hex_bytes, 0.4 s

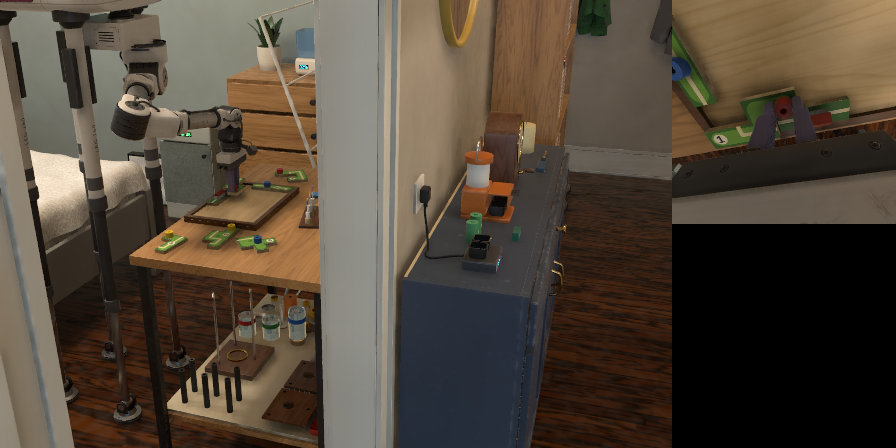R -332 791 2229, -1 100 0, -34 0 -94, 21. Base. Camera 820, -1 38 92, 100 1 0

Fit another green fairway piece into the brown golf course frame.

7FF7F7823800800800FFE800800800
